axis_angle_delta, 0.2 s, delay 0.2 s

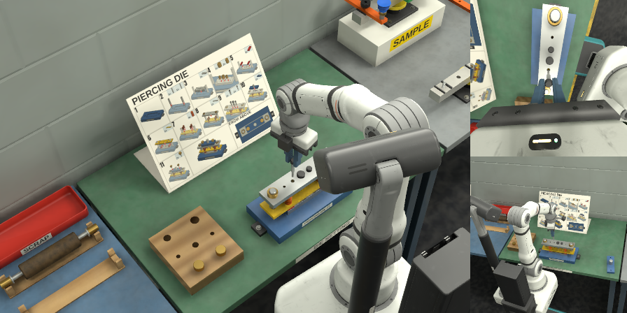R 374 -15 208, 0 0 -100, -96 -28 0, 15. Base. Camera -519 673 1556, 56 -33 -76, -55 -83 -5

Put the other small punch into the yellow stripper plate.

position: 0.0 0.0 -0.6; rotation: -0.78 -0.62 -0.01 0.1; gripper: 0.9
base: 0.0 0.0 0.0
